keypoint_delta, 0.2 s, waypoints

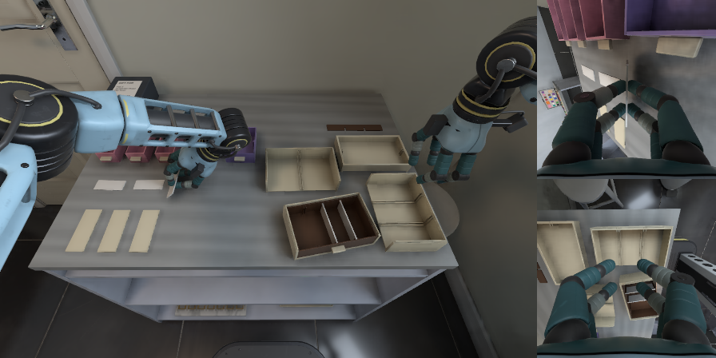R 303 376 309, 0 100 0, 0 0 -100, 27, tips 18 -22 131, 19 22 131, -19 22 131, -19 -22 131. L -230 507 389, -70 71 1, 71 70 -1, 0, tips 19 7 130, 19 -6 130, -19 -6 131, -19 7 131. Base. Head 0 53. Camera 535, 0 80 60, 100 0 0

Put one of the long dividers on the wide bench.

R500500500500500495500500504t500500500i500501500m500500500r500500500 L501499500503504500496498500t500492497i500513494m500513493r500486493 B500500500
